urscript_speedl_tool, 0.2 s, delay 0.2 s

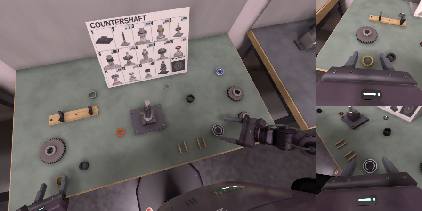R 318 665 147, -70 64 30, 39 0 92, 80. L -354 665 -66, -28 64 71, 93 0 37, 65. Base. Camera 1577, 4 94 35, 100 -5 0

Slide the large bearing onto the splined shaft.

speedl(in_tool([-0.046, -0.003, 0.049, 0.03, 0.00, 0.03]), a=5) # right
rq_move(88) # right
speedl(in_tool([0.000, 0.000, 0.000, 0.00, 0.00, 0.00]), a=5) # left
rq_move(103) # left
set_base([0.000, 0.000, 0.00])
